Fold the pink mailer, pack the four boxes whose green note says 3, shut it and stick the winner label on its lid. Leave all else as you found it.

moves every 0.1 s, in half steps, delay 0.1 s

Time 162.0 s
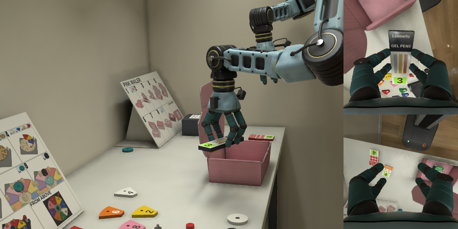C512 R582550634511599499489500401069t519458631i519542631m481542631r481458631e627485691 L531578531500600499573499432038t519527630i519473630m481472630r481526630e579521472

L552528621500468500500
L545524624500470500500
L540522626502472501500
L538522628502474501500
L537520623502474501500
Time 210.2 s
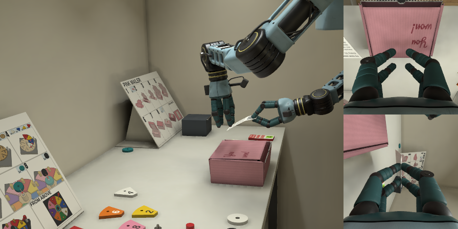C512 R567580610408526531476403509000t518495631i519507631m481507630r481495630e674527626 L536576581513599495470500405019t518518631i519483631m481482631r481518631e550519510

R464508373
R461510378
R467508401
R478506431
R491504466
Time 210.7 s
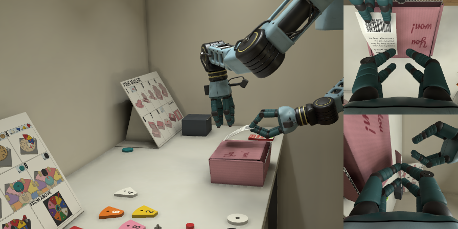C512 R560582583408526531476403508000t518495631i519507631m481507630r481495630e662531608 L536576581513599496470500405019t518518631i519483631m481482631r481518631e550519510

R500502487
hold
hold
hold
hold
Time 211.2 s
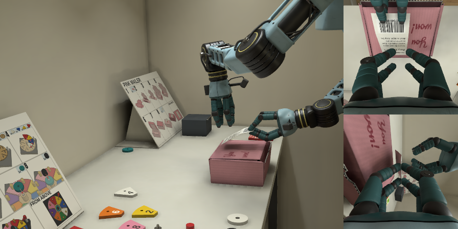C512 R559583579408526530475403508000t518495631i519507631m481507630r481495630e659531605 L536576581513599496470500405019t518518631i519483631m481482631r481518631e550519510

hold
hold
R503502503
hold
hold
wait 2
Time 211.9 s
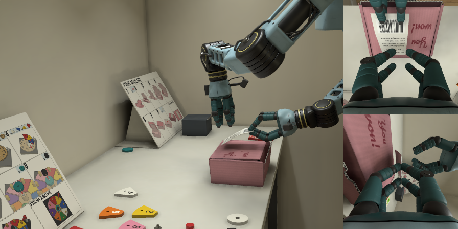C512 R559583579408526530475404508000t518495631i519507631m481507630r481495630e659531605 L536576581513599496470500405019t518518631i519483631m481482631r481518631e550519510

Re492506512
Re487512523
Re483514530 L504502501
R502508501499500496500 L515520506498500499500
R502518501496500491500 L526542512499500498500
R502530501494500479500 L538570513499498496500
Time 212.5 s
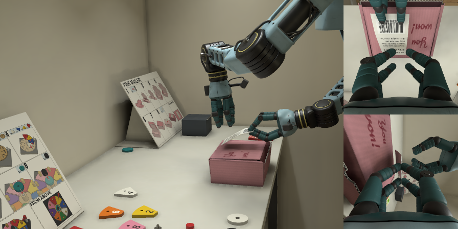C512 R559584579408527530475404508000t518495631i519507631m481507630r481495630e657533609 L536577581513599495470500405019t518518631i519483631m481482631r481518631e550520510

R502536501489498472500 L542590512499498496500
R501534502488498463500 L535584508
R501530502486500461500e514486473 L522566504
R499520502489500468500e508490479 L510542501500500500500
R500512500492500477500e501496490 L504528501
